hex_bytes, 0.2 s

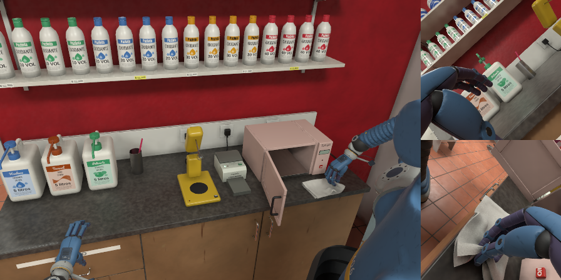R 663 935 1218, 0 100 0, -95 0 -30, 5, tips 15 32 144, 22 51 141, 6 52 141, -11 49 137. L -440 895 767, -5 65 76, 4 76 -65, 116, tips 15 27 139, 23 -111 142, 6 -111 142, -10 -112 137. Camera 1821, 1 50 87, 100 -3 0

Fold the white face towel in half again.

807893743800800800FFF8008008008008008008008008008007EC8008017FF801800800800000800800800800800800800800800800800800
